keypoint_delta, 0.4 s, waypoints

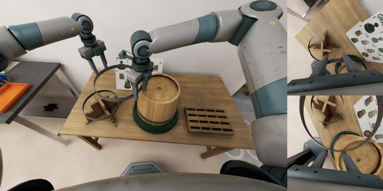R -18 435 358, -4 100 3, 59 0 81, 61. L -259 435 533, 3 100 -2, 59 0 81, 61. Base. Head -5 52. Camera 786, 0 79 62, 100 0 0

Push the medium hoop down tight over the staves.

R666500539509500496467500508 L633500462492501503536499489 B500501500 E500499
